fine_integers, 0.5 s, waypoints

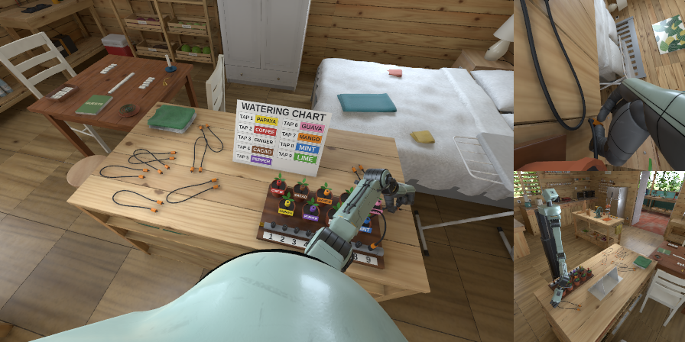R 639 -459 843, -33 -44 -83, 75 -66 5, 2, tips 22 40 129, 25 67 131, 8 54 76, -13 52 67. Base. Camera 103 18 1628, 59 15 -79, 25 -97 0
63876,-45868,84332,25303,11140,-7261,153,2187,4015,12907,2473,6749,13066,790,5406,7590,-1340,5213,6740,0,0,0

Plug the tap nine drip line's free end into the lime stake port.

63777,-46011,85894,25913,11669,-6014,0,2249,4566,12668,2555,6263,12825,789,5408,7580,-1339,5223,6743,0,0,0
